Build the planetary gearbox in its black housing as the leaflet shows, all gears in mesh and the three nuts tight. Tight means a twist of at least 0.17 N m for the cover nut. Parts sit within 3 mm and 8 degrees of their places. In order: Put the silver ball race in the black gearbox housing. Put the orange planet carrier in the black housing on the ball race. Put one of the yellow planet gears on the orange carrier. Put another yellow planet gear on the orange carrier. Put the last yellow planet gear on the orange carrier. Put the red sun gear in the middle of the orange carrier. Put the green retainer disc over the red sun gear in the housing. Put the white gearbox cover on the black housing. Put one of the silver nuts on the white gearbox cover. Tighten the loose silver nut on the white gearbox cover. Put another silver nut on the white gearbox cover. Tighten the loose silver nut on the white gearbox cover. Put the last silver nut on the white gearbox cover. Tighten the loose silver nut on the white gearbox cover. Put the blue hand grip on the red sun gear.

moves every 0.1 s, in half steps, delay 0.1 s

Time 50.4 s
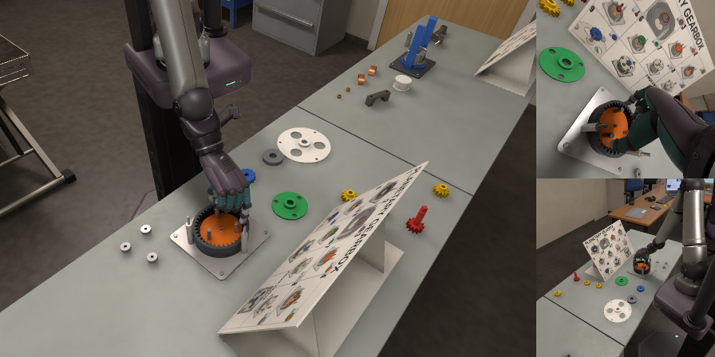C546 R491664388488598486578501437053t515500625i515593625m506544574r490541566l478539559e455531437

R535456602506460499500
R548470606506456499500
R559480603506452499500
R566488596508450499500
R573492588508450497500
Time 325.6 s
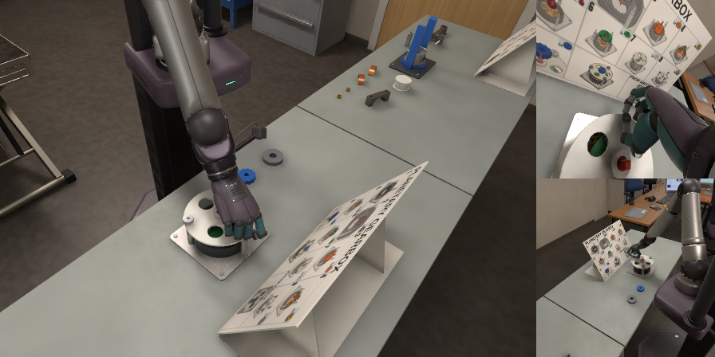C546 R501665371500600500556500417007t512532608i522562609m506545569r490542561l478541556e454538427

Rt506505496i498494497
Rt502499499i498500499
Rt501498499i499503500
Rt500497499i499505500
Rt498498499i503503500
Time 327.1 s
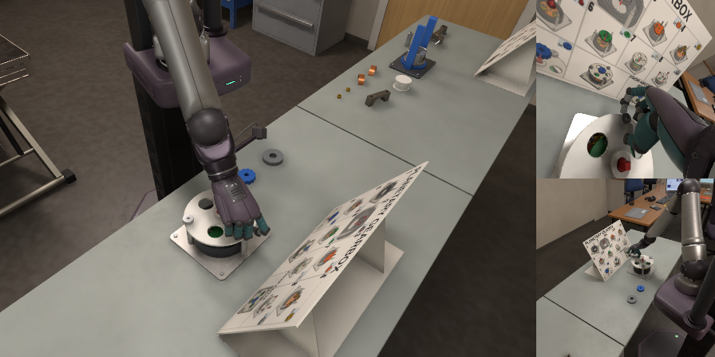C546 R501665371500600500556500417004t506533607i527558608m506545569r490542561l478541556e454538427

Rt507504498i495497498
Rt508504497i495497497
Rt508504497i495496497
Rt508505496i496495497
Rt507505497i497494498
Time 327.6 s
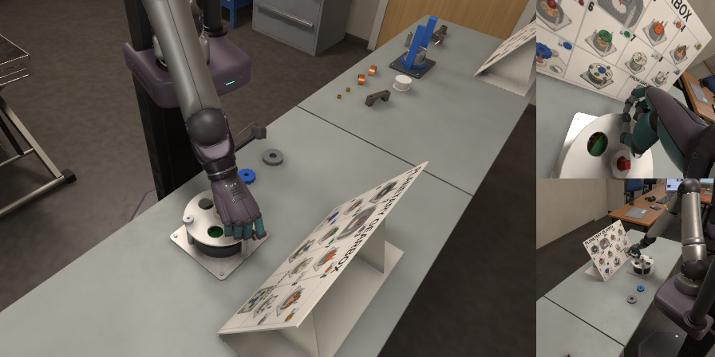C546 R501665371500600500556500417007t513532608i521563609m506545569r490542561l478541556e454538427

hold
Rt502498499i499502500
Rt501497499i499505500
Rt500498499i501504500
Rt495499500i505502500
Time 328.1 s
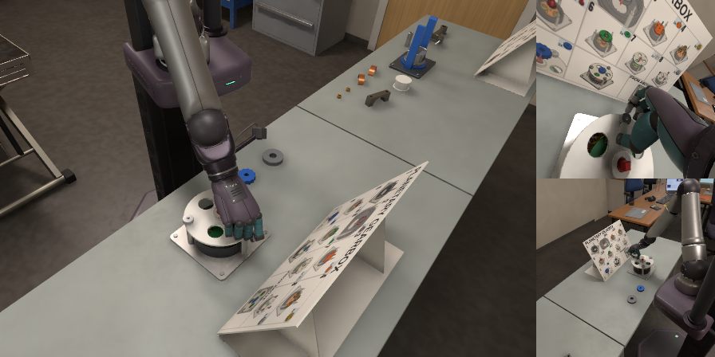C546 R501666371500600500556500417013t517528607i518566609m506545569r490542561l478541556e454538427

Rt490501500i509498500
Rt488503500i511496500
Rt492504499i507495499
Rt498505499i502494499
Rt503507499i497493498
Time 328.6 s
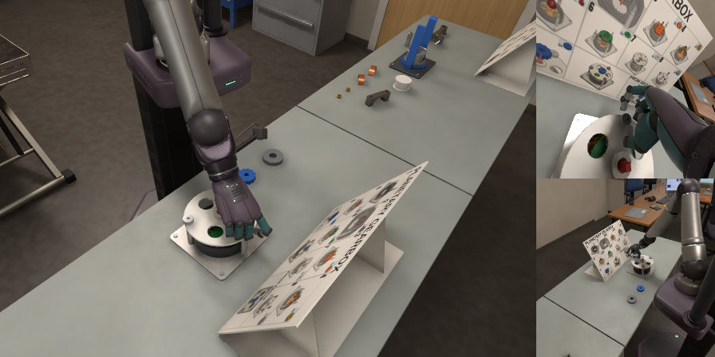C546 R501666371500600500556500417008t504530606i530562608m506545569r490542561l478541556e455538427

Rt505509499i495492498
Rt506506499i496495498
hold
Rt507505498i496497498
Rt507505498
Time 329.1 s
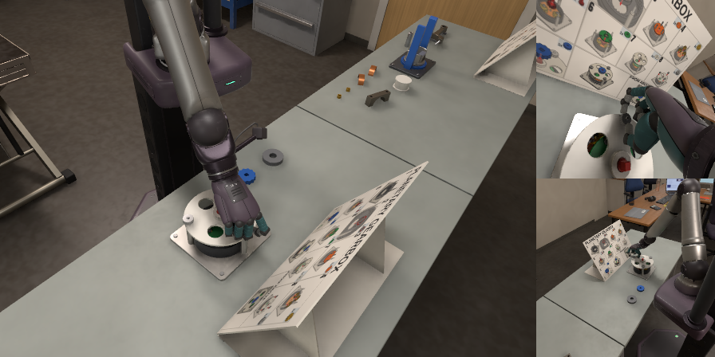C546 R501665371500600500556500417004t506533607i527558608m506545569r490542561l478541556e454538427

Rt508504497i495497497
Rt508504496i495496497
Rt508505496i495495497
Rt507505497i496494497
hold
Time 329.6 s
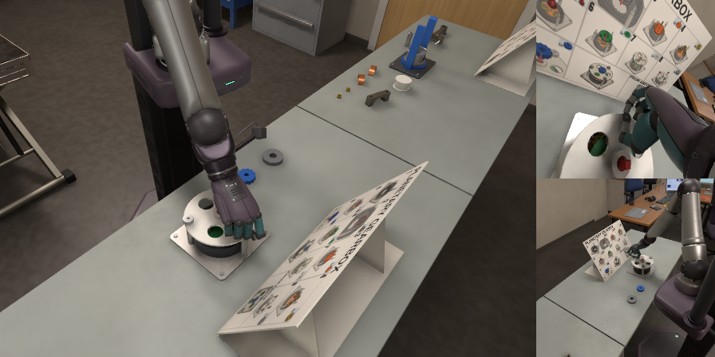C546 R501665372500600500556500417008t514531607i520563609m506545569r490542561l478541556e454538427

Rt502499499i498500499
Rt501498499i500504500
Rt500497499
Rt497498499i503503500
Rt492500500i508500500
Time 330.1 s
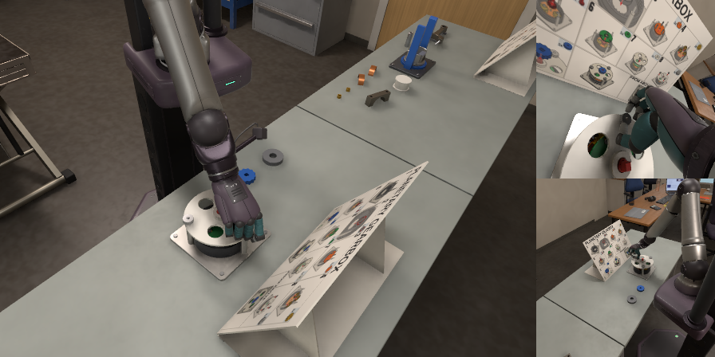C546 R501666371500600500556500417013t517528607i518566609m506545569r490542561l478541556e454538427

Rt489502500i511497500
Rt489504500i509495500
Rt495505499i504494499
Rt501507499i498493498
Rt505508499i495492498
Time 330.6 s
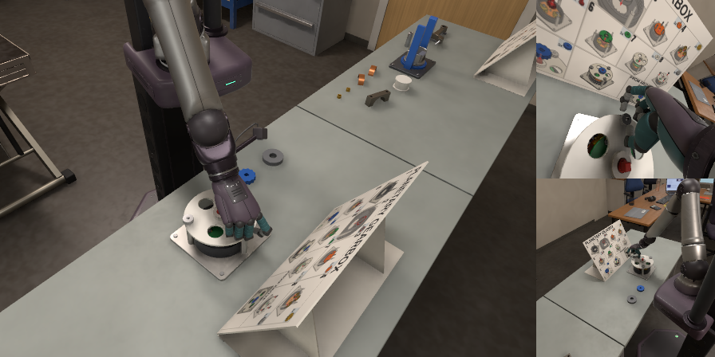C546 R501666371500600500556500417007t504531606i530561608m506545569r490542561l478541556e455538427

Rt507507499
hold
Rt507505498i497497498
Rt507505497i496497497
Rt507505497i495497497
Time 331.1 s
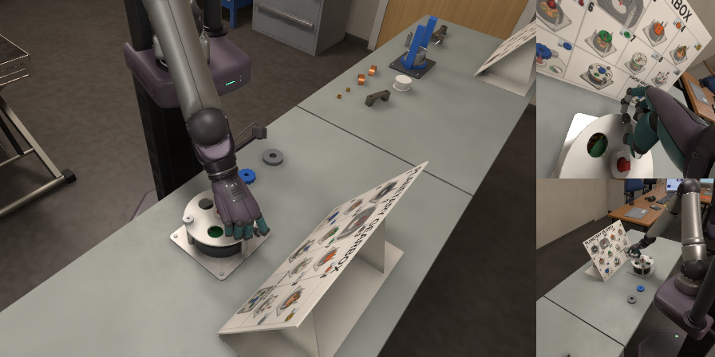C546 R501665371500600500556500417004t507533608i527559609m506545569r490542561l478541556e454538427

Rt508504497i495496497
Rt508504497i495495497
Rt508504497i496495497
Ri497494497
Rt503499499i498500500
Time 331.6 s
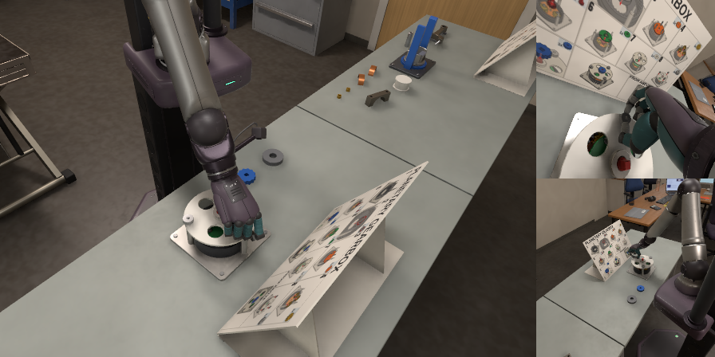C546 R501665371500600500556500417008t515531608i519563609m506545569r490542561l478541556e454538427

Rt502498499i499502500
Rt502497499i500505500
Rt499498499i502504499
Rt494500500i506501500
R498500502t489502500i510497500
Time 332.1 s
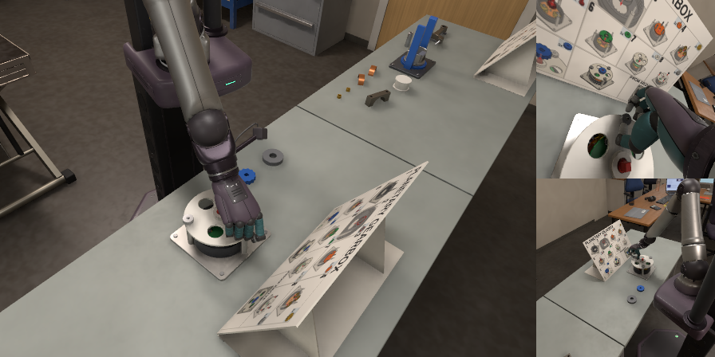C546 R501666371500600500556500417014t516527607i519567608m506545569r490542561l478541556e454538427

Rt488503500i510495500
Rt493504500i506495500
Rt499506499i501494499
Rt504508499i496493498
Rt505508498i495493498
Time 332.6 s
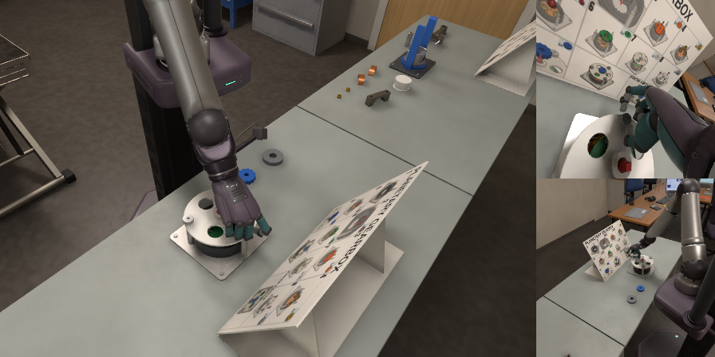C546 R501666371500600500556500417005t505532607i529560608m506545569r490542561l478541556e455538427

Rt506506499
Rt506505498i497496498
Rt507504498i496496498
Rt508505497i496497497
Rt508504497i495496497
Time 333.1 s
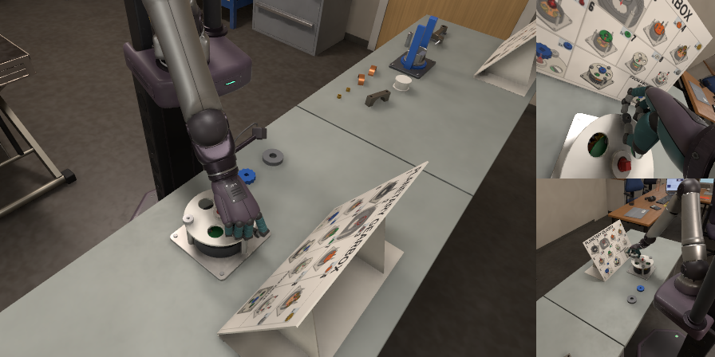C546 R501666371500600500556500417005t508533608i526560609m506545569r490542561l478541556e454538427

Rt508504497i495496497
Rt507505496
Rt506505496i497494497
Rt505505497
Rt502499499i498501499
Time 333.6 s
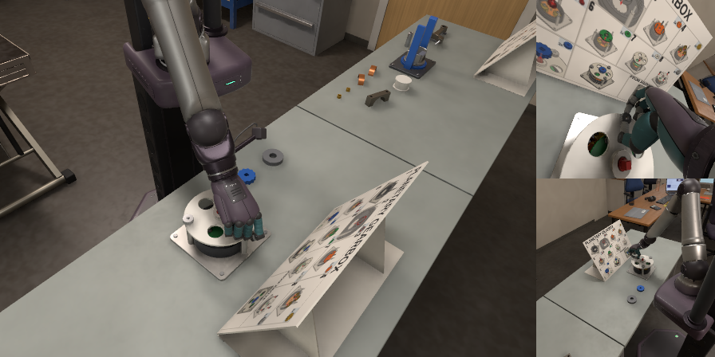C546 R501666371500600500556500417008t516531607i519563609m506545569r490542561l478541556e454538427

Rt501497499i500504499
Rt500497499
Rt496499499i504503500
Rt491501500i509499501
Rt488503500i511496500
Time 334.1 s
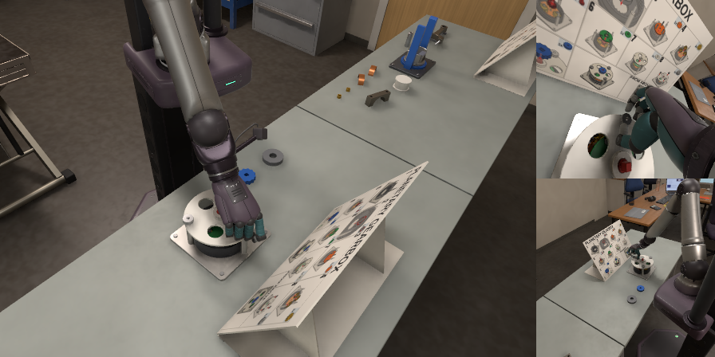C546 R501666371500600500556500417014t515527606i521567608m506545569r490542561l478541556e454538427

Rt490504500i508495500
Rt496505499i502495499
Rt502507499i497493499
Rt505508499i495492498
Rt506506499
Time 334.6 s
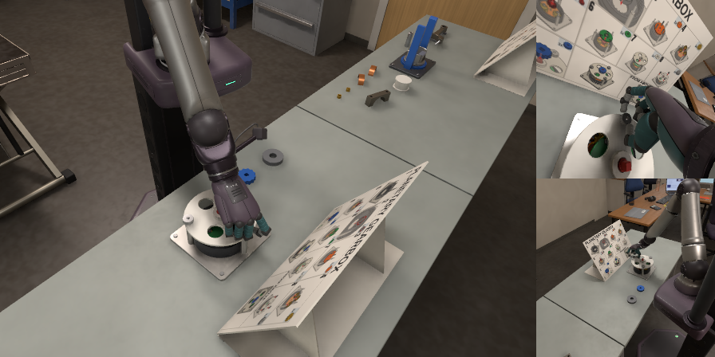C546 R501666371500600500556500417004t505533606i528559608m506545569r490542561l478541556e455538427

Rt506505499i497496498
Rt507505498i497496498
Rt507505498i496497498
Rt508504497i495497497
Rt508504497i495496497
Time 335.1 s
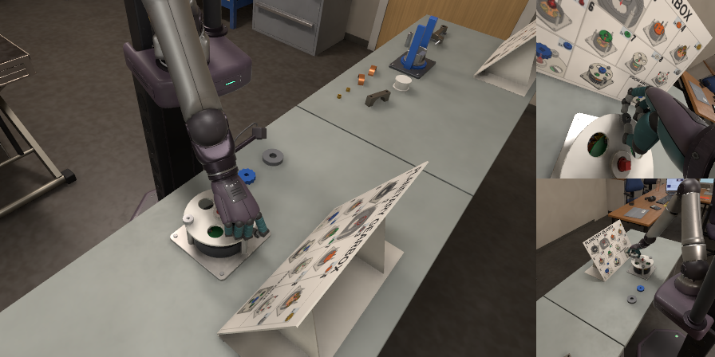C546 R501665371500600500556500417005t508532608i526561609m506545569r490542561l478541556e454538427

Rt508504497i495495497
Rt507505497i496494497
Rt506505497
Rt503499499i498500499
Rt502498499i499503500
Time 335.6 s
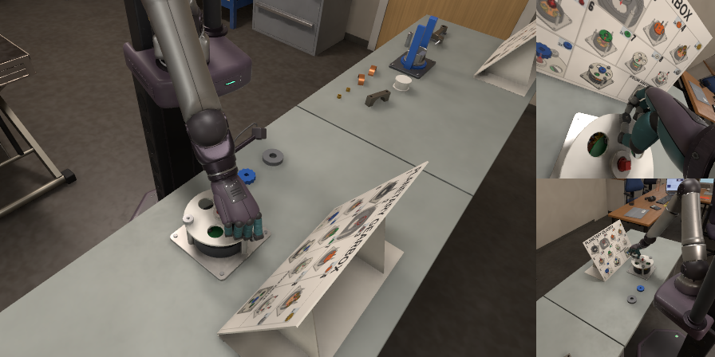C546 R501666371500600500556500417009t515530607i518563609m506545569r490542561l478541556e454538427

Rt502497499i500505500
Rt499498499i503503500
Rt493500500i507500500
Rt489502500i511497500
Rt489503500i510495500
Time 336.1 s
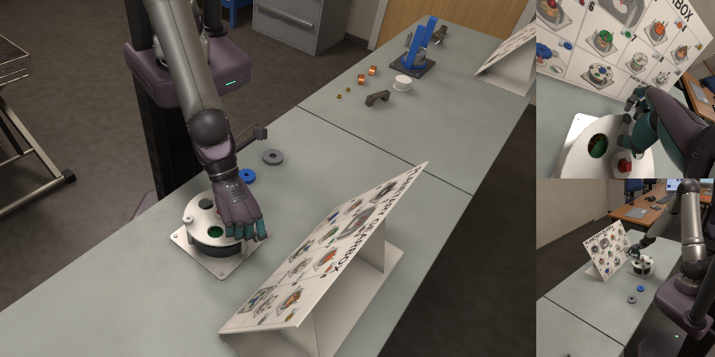C546 R501666371500600500556500417013t512528607i523566609m506545569r490542561l478541556e454538427

Rt494504499i505495499
Rt500506499i499494498
Rt504508499i495493498
Rt505508499i495493498
Rt506506499i497496499
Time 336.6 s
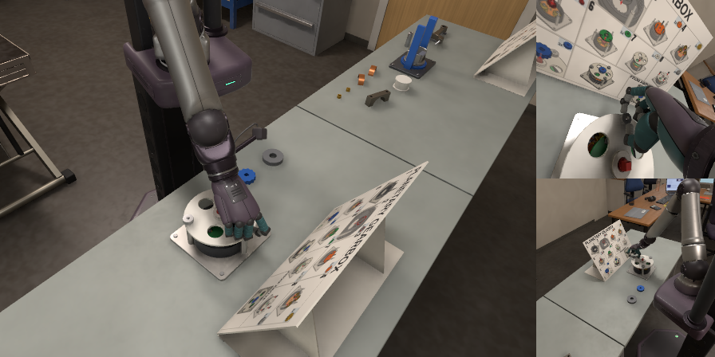C546 R501666371500600500556500417004t505533607i528558608m506545569r490542561l478541556e454538427

hold
Rt506505498i497496498
Rt506505498
Rt507504498i496496498
Rt507504497i496496497
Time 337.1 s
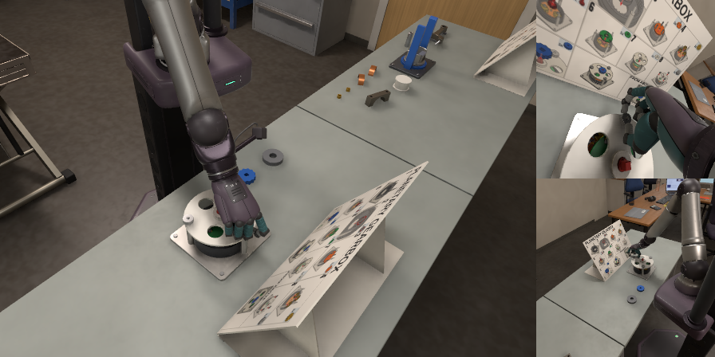C546 R501665371500600500556500417004t507533607i526560609m506545569r490542561l478541556e454538427

Rt507504497i496496497
Rt507504497
hold
Rt502498499i500502499
Rt501496499i501504499
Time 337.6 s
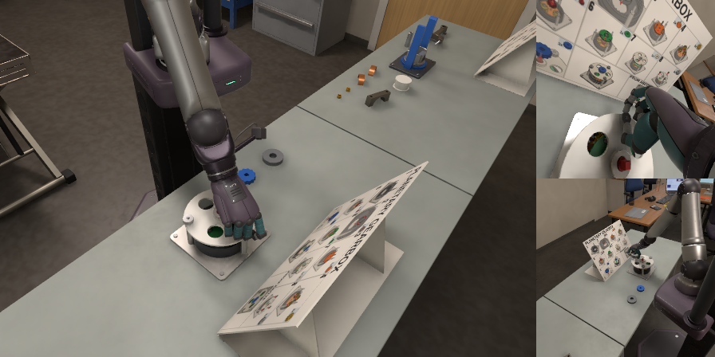C546 R501666371500600500556500417007t510532607i523562609m506545569r490542561l478541556e454538427

Ri502504500
R502498502t498499500i504501500
Rt495501500i506498500
Rt493502500i506497500
Rt495503500i503497500
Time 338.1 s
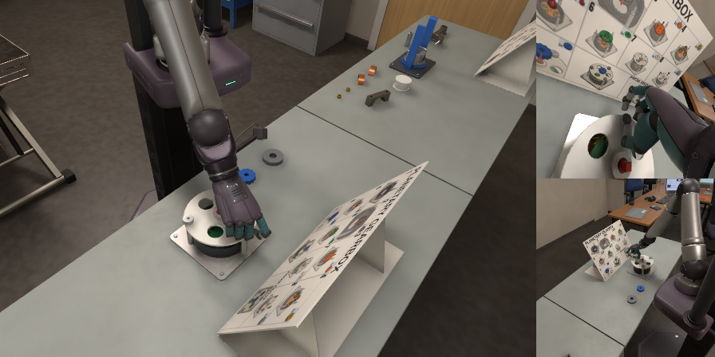C546 R501666371500600500556500417011t507529607i528564608m506545569r490542561l478541556e455538427

Rt500505499i500495499
Rt504507499i496493498
Rt506508498i495492498
Rt506506499i496495499
R500498500
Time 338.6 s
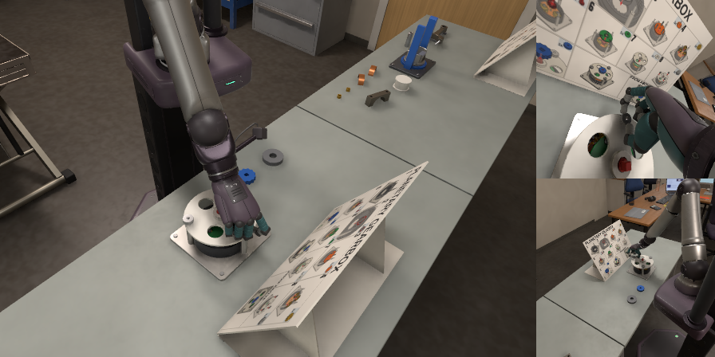C546 R501665371500600500556500417004t505533607i528558608m506545569r490542561l478541556e455538427

hold
Rt506506498
Ri497496498
Rt506505498
Ri497496497
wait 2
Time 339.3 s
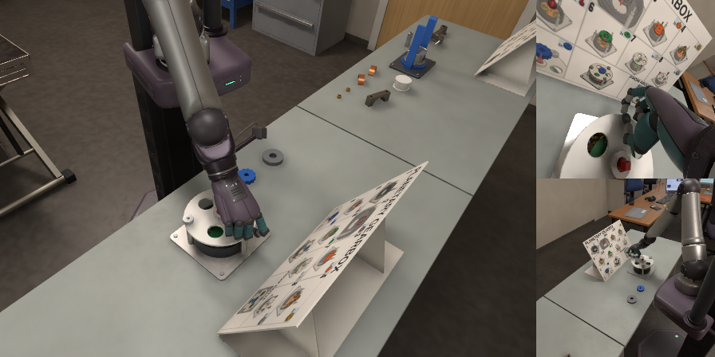C546 R501665371500600500556500417004t507533608i526559609m506545569r490542561l478541556e454538427

Rt501499499i500501499
Rt499498499i502504499
Rt499497499i503504500
hold
Rt498500500i502500500
Ri502499500
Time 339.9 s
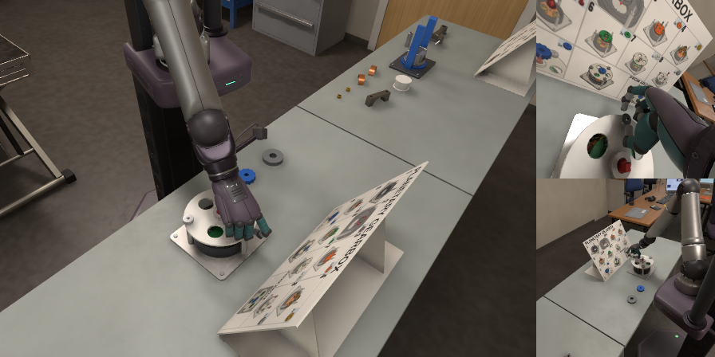C546 R501665371500600500556500417010t506530606i529564608m506545569r490542561l478541556e454538427

Rt498501500
Rt500503500i500497500
Rt503506499i497494499
Rt505508499i495492498
Rt507506499
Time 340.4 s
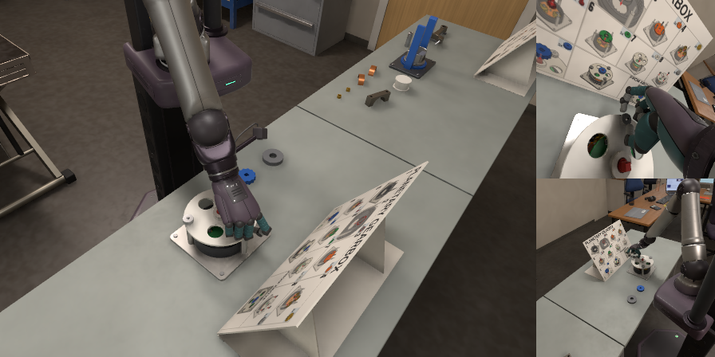C546 R501665371500600500556500417004t505533607i528559608m506545569r490542561l478541556e455538427

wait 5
Ri497496498
hold
hold
Rt504506497
Rt502503498i500498498
Rt499499499i503502499
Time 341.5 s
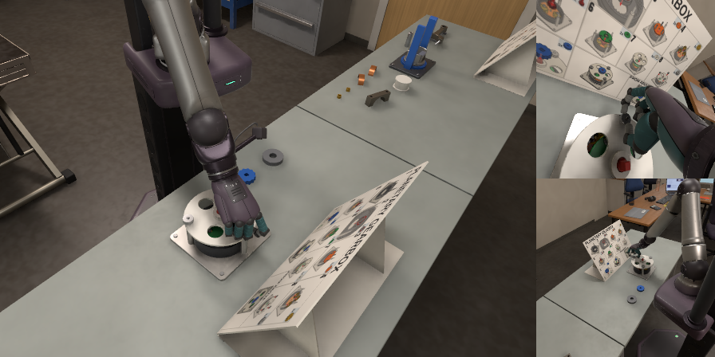C546 R501665371500600500556500417004t506533607i527559609m506545569r490542561l478541556e454538427

Rt498497499i503504499
Rt501497499i501505500
Rt506497500i496506501
Rt510497500i491505500
Rt510498500i490503500
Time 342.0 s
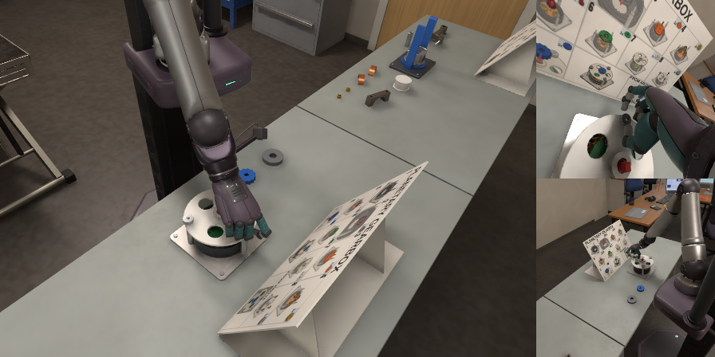C546 R501665371500600500556500417011t508529606i527565608m506545569r490542561l478541556e455538427

Rt499500500i502499500
Rt500499500i500501500m500499503r500500502l500500501
Rt503498500i497501499m500499505l500500502
hold
Rr500500502l500499501
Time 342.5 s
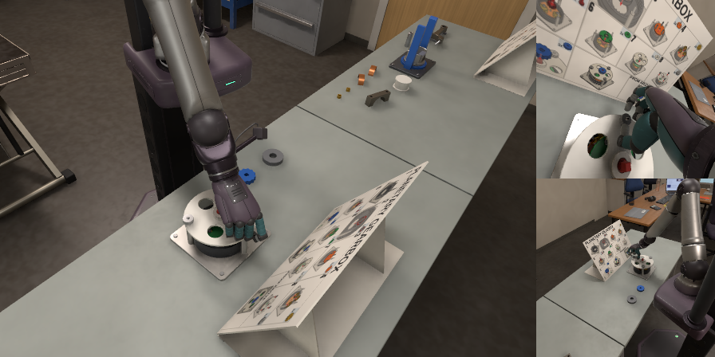C546 R501665371500600500556500417015t515526607i520568608m506544573r490542563l478541557e455538427

R496500501500500502500i498500500r500499501l500499501
Rr500499501
R496498501r500499501
Rl501499501
Rr500499501
hold
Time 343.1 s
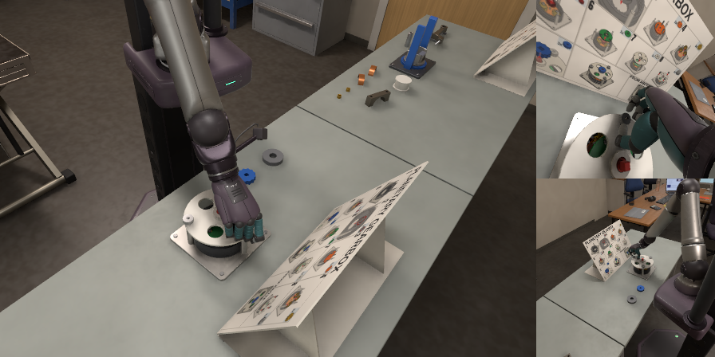C546 R501665371499600500556500417015t517526607i517568608m506544574r490541565l479539559e455538427

hold
Rt500505500i500495500
hold
Ri500495500
Rt500498500i501495500
R498500500500504500500t501503498i501495498
R498500502500520500500t502513493i503487492m500500497r500500497l500500498
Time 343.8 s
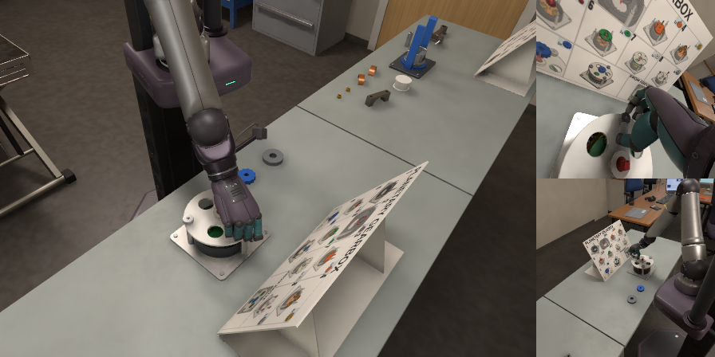C546 R501665371499600500556500417010t517528607i518563608m506544574r490540566l479539559e455538427

R499500504500536500500t502522488i504481487
R499498504500546500500t502522488i504480487m500500497r500500497l501500497
R499498504500550500500t503524487i504478486m500500497r500500497
R498500502500552500500m500500497r500500497l501501498
R498500502498552500500i505477485m500500497r500500497l500500498
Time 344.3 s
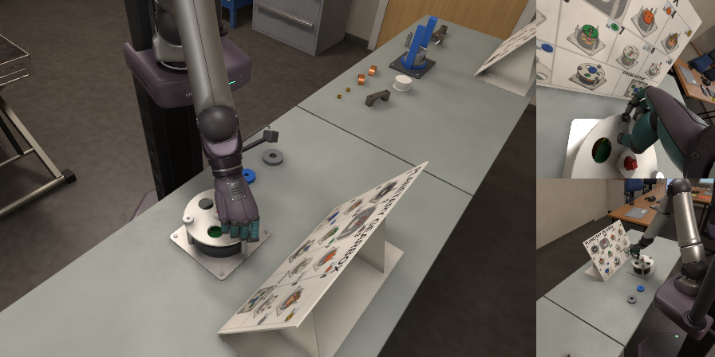C546 R501665371500600501536501407008t515530606i518563608m506544570r490540562l479539556e470535432

R496500503498552500500t506523486m500500497r500500497l500500498
R496500503500552502500
R498500502500548502500m500500497r500501498l500501498
R500500502498540500500
R500500502498530500500
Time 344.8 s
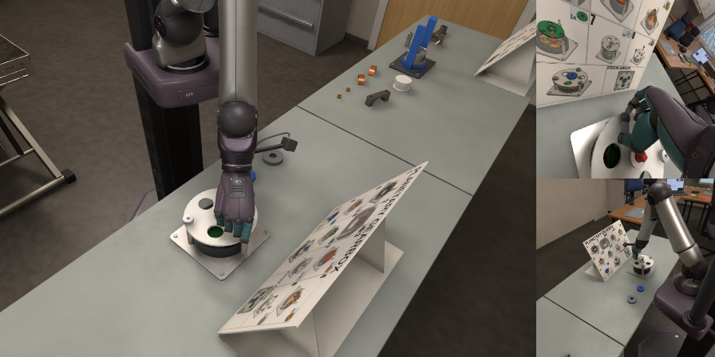C546 R500665371500600501500501400008t515531607i518562608m506544565r490540558l479540553e495538444

R500500502498522500500m500501498r499501499l500501499
R500500502500516500500
R500500502500514500500
R500500502500514500500t507523486r500501499l500501499
R500500502500512500500
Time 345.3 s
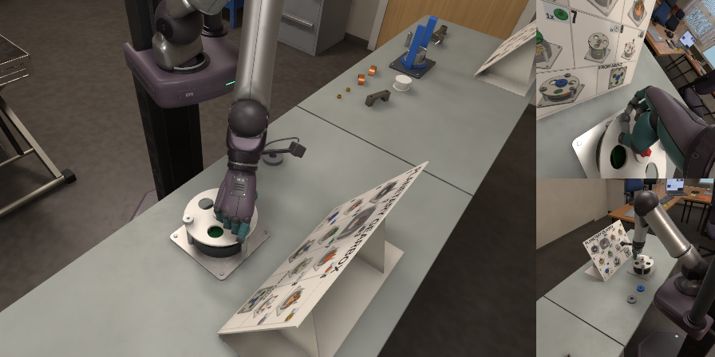C546 R500665372500600501484500401008t514531607i518563608m506545563r490542557l478541552e509543452

R500502502500512500500
R500502502500512500500
R500502502500514500500
R500502502500514500500
R500502502500514500500
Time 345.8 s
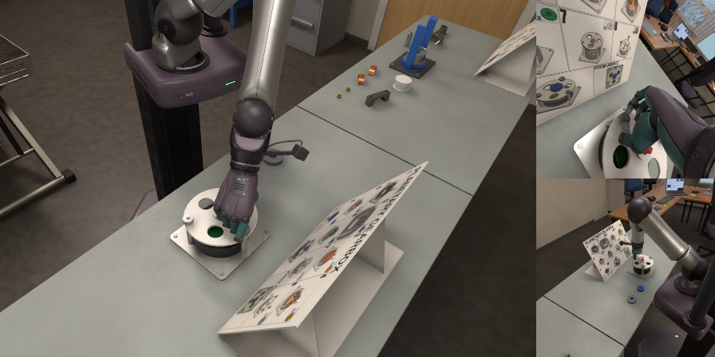C546 R500665372500600500476500403008t513531607i518563608m506545563r490542556l478542551e516548457

R500502502500516500500
R500502502500522502500t509523486r500501500
R500502502500528502500
R502502502500534500500
R504502501500536500500e566598551
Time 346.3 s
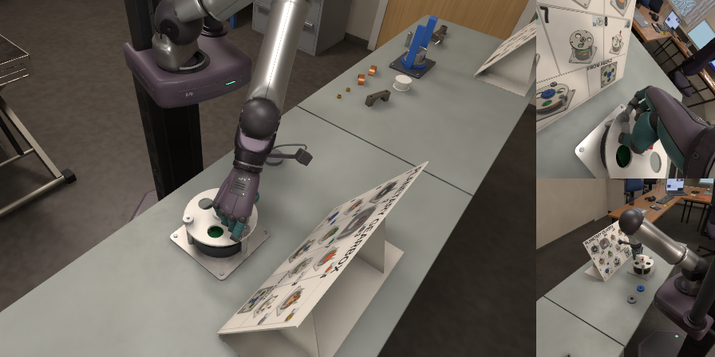C546 R500665372500600501464500407008t514531607i518562608m506545563r490543556l478542551e526557464

R504500501500538500500
R504500499500536500500
R504500499500528500500t510523485i505478485
R504502499500522500500
R498498500500498500500
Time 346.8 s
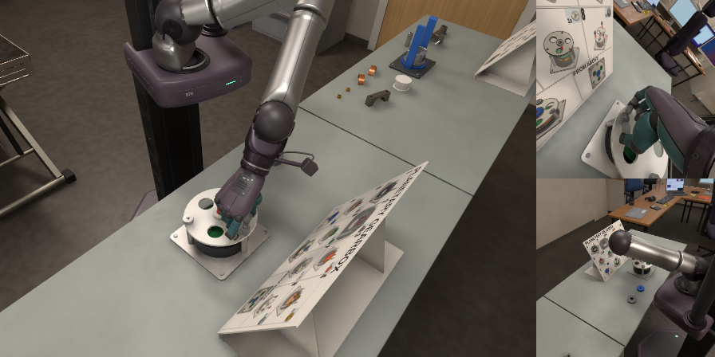C546 R500665372500600501442501418007t513531607i518562608m506545563r490543556l478542551e536573471

hold
hold
hold
hold
R498498500
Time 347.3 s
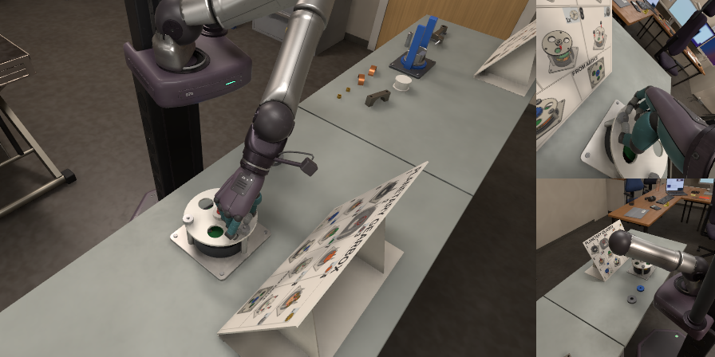C546 R500665372500600501444501417007t514531607i518562608m506545563r490543556l478542551e536572471

hold
Rt510524484
hold
Rt509524485i504480487
Rt505512494i502489495
Rt499500500i500500501
Rt499497500i499502500
Rt499495500i499505500
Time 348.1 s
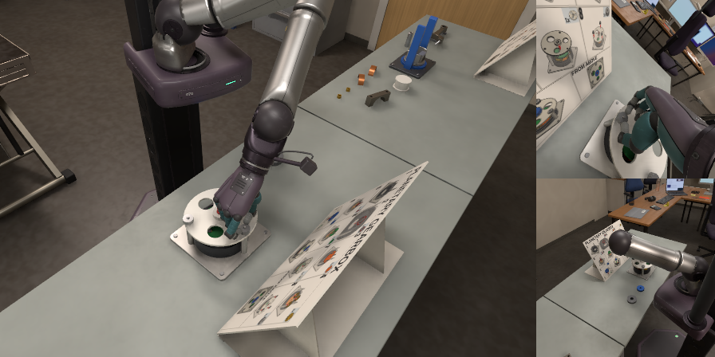C546 R500665372500600500443500418008t515531608i518562609m506545563r490543556l478542551e536572471

Rt500491501i499510499m500499503r500499502l500499502
Rt501494500m500499506r500497504
Rt502498498i500504499m500500507r500498507l501498505
Rm500500506l501499503
Ri500499500m500500505r500500504
